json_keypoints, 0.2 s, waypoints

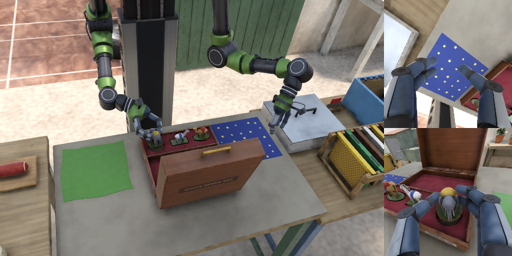R 361 -86 91, 91 35 -23, 37 -93 4, 27, tips 0 -21 145, 12 22 146, -12 22 147. L 483 370 135, 9 0 -100, 50 -87 5, 40, tips 0 29 145, 12 -28 147, -12 -28 147. Base. Camera 1184 -293 985, -65 28 -71, 32 94 9
{"right": {"points": [252.2, -127.7, 118.0, 352.7, -64.0, 89.8, 369.9, -107.3, 91.7], "thumb": [0.0, -21.5, 145.1], "index": [11.5, 22.5, 146.3], "middle": [-11.5, 22.1, 146.7]}, "left": {"points": [472.8, 370.4, 254.1, 498.4, 343.9, 136.0, 468.3, 396.2, 133.2], "thumb": [0.0, 29.1, 145.3], "index": [11.5, -28.4, 146.6], "middle": [-11.5, -28.3, 146.9]}, "base": [0.0, 0.0, 0.000]}

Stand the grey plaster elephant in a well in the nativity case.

{"right": {"points": [252.7, -128.0, 114.9, 355.8, -71.0, 87.0, 367.7, -100.8, 88.3], "thumb": [0.0, -6.6, 139.9], "index": [11.5, 9.6, 142.3], "middle": [-11.5, 9.2, 142.7]}, "left": {"points": [472.8, 370.4, 254.0, 498.4, 344.0, 135.9, 468.4, 396.1, 133.1], "thumb": [0.0, 29.7, 145.3], "index": [11.5, -28.2, 146.6], "middle": [-11.5, -28.1, 146.6]}, "base": [0.1, 0.0, 0.000]}
